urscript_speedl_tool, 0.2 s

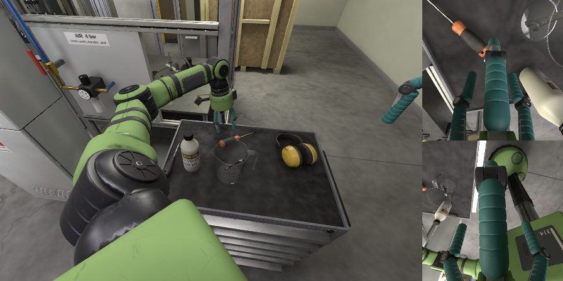R 281 172 151, 0 100 0, 60 0 -80, 102. L 56 500 548, 16 98 -11, 16 -14 -98, 58. Camera 643, 0 73 68, 100 0 0

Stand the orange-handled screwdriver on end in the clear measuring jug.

speedl(in_tool([0.000, 0.000, 0.000, 0.00, 0.00, 0.00]), a=5) # right
rq_move(0) # right
speedl(in_tool([-0.026, -0.058, 0.157, 0.35, -0.13, 0.57]), a=5) # left
rq_move(111) # left
